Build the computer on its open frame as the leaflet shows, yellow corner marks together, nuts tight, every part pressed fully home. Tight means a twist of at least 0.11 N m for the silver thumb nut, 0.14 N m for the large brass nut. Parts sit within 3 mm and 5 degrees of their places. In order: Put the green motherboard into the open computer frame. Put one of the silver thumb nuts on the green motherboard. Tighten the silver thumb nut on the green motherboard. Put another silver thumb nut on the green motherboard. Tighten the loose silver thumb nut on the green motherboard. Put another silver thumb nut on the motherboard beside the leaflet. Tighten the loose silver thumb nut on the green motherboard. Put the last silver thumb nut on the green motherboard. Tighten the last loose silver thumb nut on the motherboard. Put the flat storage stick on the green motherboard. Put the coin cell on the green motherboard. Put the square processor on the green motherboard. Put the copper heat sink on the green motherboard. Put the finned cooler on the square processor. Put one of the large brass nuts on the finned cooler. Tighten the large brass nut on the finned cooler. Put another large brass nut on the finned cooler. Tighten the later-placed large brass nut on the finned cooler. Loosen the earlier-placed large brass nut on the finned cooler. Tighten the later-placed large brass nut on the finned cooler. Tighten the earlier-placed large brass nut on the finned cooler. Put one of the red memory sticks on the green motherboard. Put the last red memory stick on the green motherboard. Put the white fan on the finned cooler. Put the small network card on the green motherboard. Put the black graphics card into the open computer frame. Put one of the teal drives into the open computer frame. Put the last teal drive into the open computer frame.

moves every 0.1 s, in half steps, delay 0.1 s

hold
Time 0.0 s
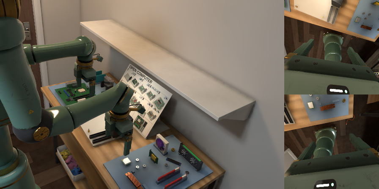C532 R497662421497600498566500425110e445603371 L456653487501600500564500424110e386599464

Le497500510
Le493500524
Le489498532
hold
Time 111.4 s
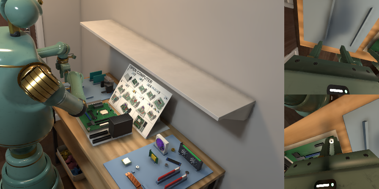C532 R425731562504600501462500592014e443675491 L397711608501600500564500423058e327668591

R497502499500606500500e504500499
R497502499501606502500e504498499
R497502499501608502500e499500498
R497502499500608500500e502500499
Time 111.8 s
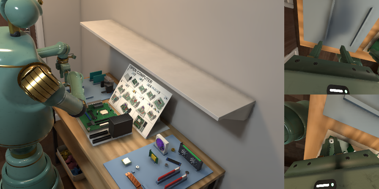C532 R426731562503600499540500592014e443675491 L397711608501600500564500423058e327668591

R498502501500606500500e500500500
R498502501501604502500e501498502
R498502501501606502500
R498502501501608502500e500502500
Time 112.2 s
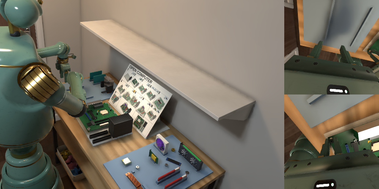C532 R426731561501600497594500535014e443675491 L397711608501600500564500423058e327668591

R498502501500608500500
R498502501500606500500e503498501
R499502503502606499500
R499502503503606501500e505498502
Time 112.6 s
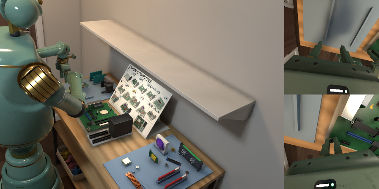C532 R426731560498600497590500457014e443675491 L397711608501600500564500424058e327668591

R501502502501606502500
R501502502501606502500e505498502
R501502502502606499500e504498500
R501502502502606499500e500500500
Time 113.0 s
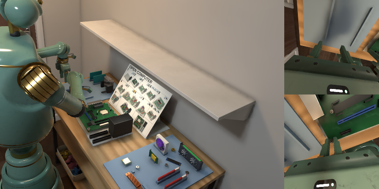C532 R425731560496600499532500405014e443675491 L397711608501600500564500424058e327668591

R501502502500604500500e498502501
R500502500500578500500
R500502500500538500500
hold
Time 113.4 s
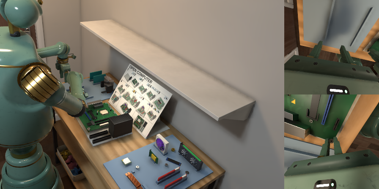C532 R424731560497600502462500408014e442675491 L397711608501600500564500424058e327668591

hold
hold
R500502500500500500515
R500502500500500500510
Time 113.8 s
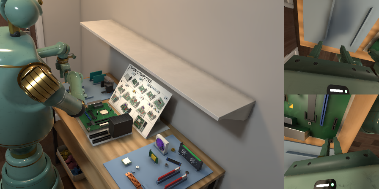C532 R424731560497600502458500409014e442676491 L397711608501600500564500423058e327668591

hold
hold
hold
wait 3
R499498498500478500500
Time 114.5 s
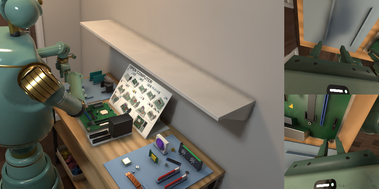C532 R424731561497600502458500409024e442676491 L397711608501600500564500424058e327668591

R499498498500454500500
R500500500500428500500
R500500500500406500500e524486506
R499498498500398500500
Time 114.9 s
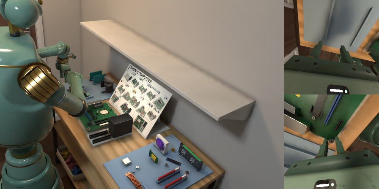C532 R424731560497600501489500401024e444675491 L397711608501600500564500424058e327668591

R500496500500398500500
R500498500500398500500
R501500497500398500500
R501500497500398500500
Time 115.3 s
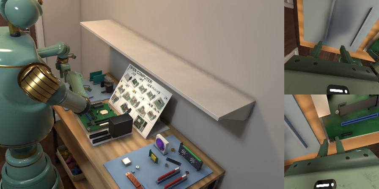C532 R425731560498600498562500422024e448672493 L397711608501600500564500423058e327668591

R500498500500398500500
R500498500498398501500
R500500500500398500500
R500500500500396500500
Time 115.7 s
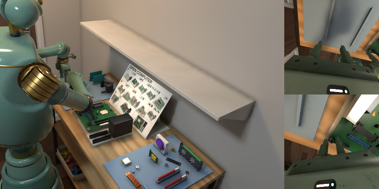C532 R426731561500600497599500489024e450670493 L397711608501600500564500424058e327668591

R500500500500396500500
R502498499500398500500
R502498499500398500500
R500498500500398500500
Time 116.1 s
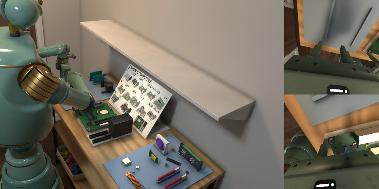C532 R426731561502600497578500563024e452668494 L397711608501600500564500424058e327668591

R500500500499398498500
R500500500500396500500
R500498500500396500500
R500498500502398499500
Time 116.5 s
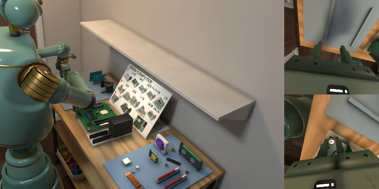C532 R426731562503600499511500599024e454666495 L397711608501600500564500424058e327668591

R498498501500398500500
R500500500500396500500
R500500500500396500500
R500498500500398500500
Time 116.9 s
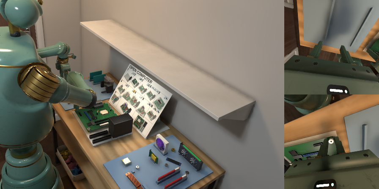C532 R425731562503600502437500578024e455665496 L397711608501600500564500424058e327668591

R499498498500398500500e506488504
R499500498500398500500
R500500500500398500500
R498498501500398500500
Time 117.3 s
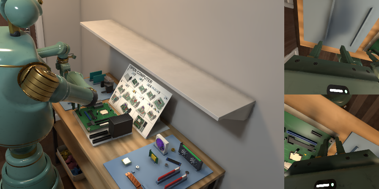C532 R424731562501600503401500511024e455663497 L397711609501600500564500423058e327668591

R500498500500400500500
R500498500500418500500
R499500498501442502500
R499500498501470502500
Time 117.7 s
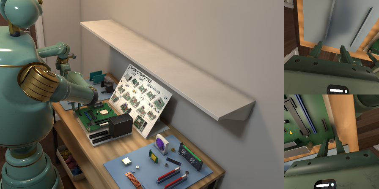C532 R424731561499600503418501443024e456662498 L397711608501600500564500424058e327668591

hold
hold
R500498500500500500476
hold
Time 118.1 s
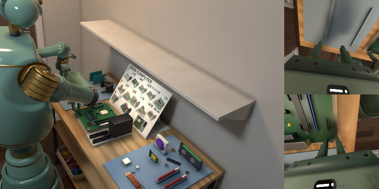C532 R424731561497600503426500432024e456662497 L397711608501600500564500423058e327668591

hold
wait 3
R500500500500504500500
R500500500500522500500
R502500499500546500500
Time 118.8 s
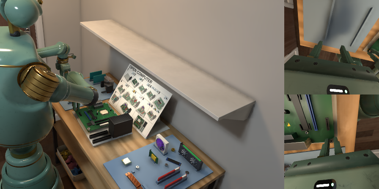C532 R424731561497600503426500433015e456662497 L397711608501600500564500424058e327668591

R502500499500574500500
R502500499500596500500
R501500497500604500500
R501500497500606500500
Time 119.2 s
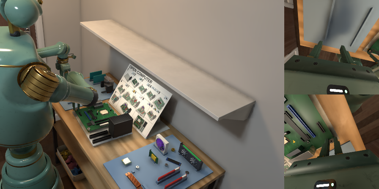C532 R424731562499600504402500479015e456663497 L397711608501600500564500424058e327668591

R499500498500608500500
R499500498500606500500
R499500498500606500500
R499500496500606500500e500502500
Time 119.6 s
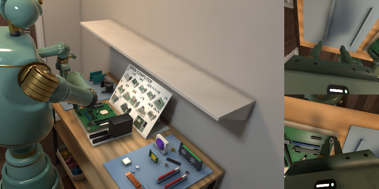C532 R425731562502600503418500557015e455664496 L397711608501600500564500423058e327668591

R499500498500606500500
R499500498499608503500
R497500499501606502500
R497500499500606500500
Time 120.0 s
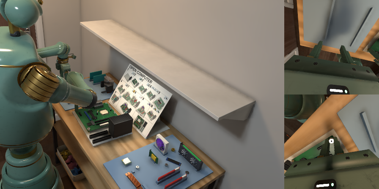C532 R426731562504600501485500599015e455665496 L397711608501600500564500423058e327668591

R497500499500606500500
R497500499501606502500
R497500499501606502500
R497500499501608502500
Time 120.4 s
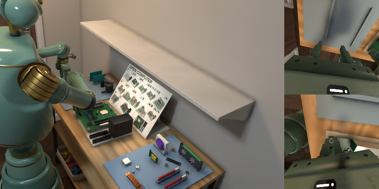C532 R426731562503600498561500579015e453667495 L397711608501600500564500423058e327668591

R498500501501608502500
R498500501500606500500
R498500501500606500500
R499500503501606502500
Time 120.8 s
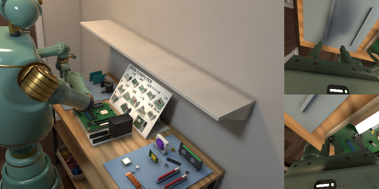C532 R426731561500600496600500510015e451669494 L397711608501600500564500424058e327668591

R499502503501606502500e492506497
R501502502502606499500
R501502502502608499500
R501502502500606500500
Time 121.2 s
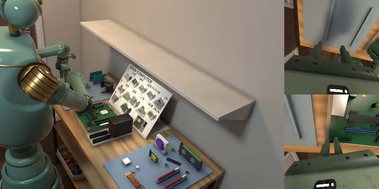C532 R426731560498600497576500435015e449671493 L397711608501600500564500423058e327668591

R501502502500606500500
R501502502502604499500
R501502502502584499500
R501502502500560500500e495504498
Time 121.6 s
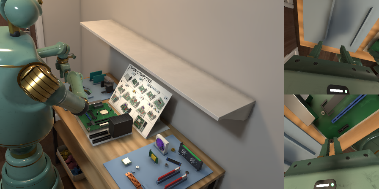C532 R425731560496600500505500400015e445674492 L397711608501600500564500424058e327668591

R502502499500532500500
hold
hold
hold
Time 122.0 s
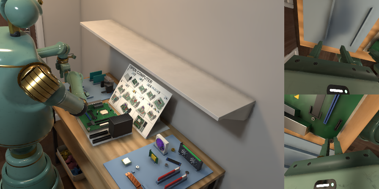C532 R424731560497600501477500403015e444674491 L397711608501600500564500424058e327668591

hold
R500500500500500500514
R502500499500500500509
hold
R500500500502498499500
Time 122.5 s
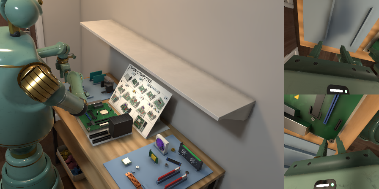C532 R425731560496600501476500403024e444674491 L397711608501600500564500423058e327668591

hold
hold
hold
hold
R500498500500478500500
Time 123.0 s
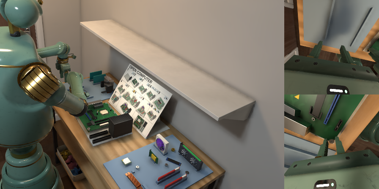C532 R425731560497600502477501403024e444674491 L397711608501600500564500423058e327668591

R500498500500452500500
R499500498500424500500
R499500498500404500500
R499500498500396500500
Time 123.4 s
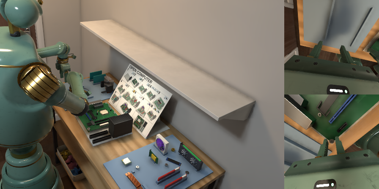C532 R425731560496600501511501401024e446673492 L397711608501600500564500424058e327668591

R499498498500394500500
R499500498500392500500
R500500500500394500500
R500500500499396498500
